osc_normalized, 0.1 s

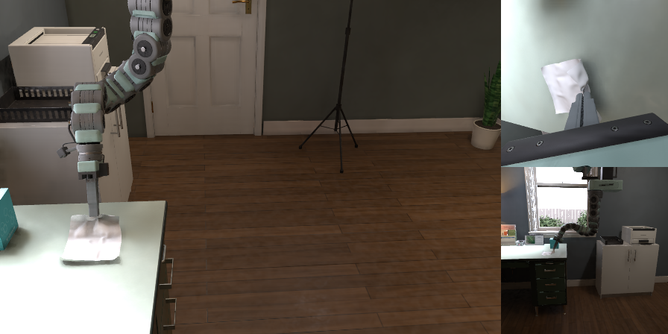R 572 -134 815, 45 5 -89, -89 -8 -45, 2. Base. Camera 1656 231 1565, -87 6 -49, 5 100 2

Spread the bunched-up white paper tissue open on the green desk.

[0.053, 0.007, 0.020, -0.015, 0.115, 0.004, 1.00, 0.000, 0.000, 0.000]
